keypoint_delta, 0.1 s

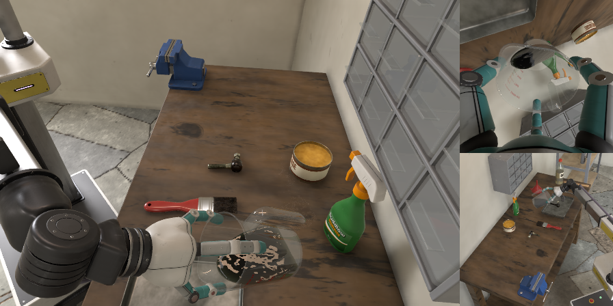R 17 446 238, 78 54 30, 25 -73 64, 110, tips 0 -62 147, 55 33 147, -54 32 147. Camera 604, 3 69 72, 100 -4 0

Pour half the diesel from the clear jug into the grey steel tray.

R493493496517478515498492492t501525499i460480494m539482494
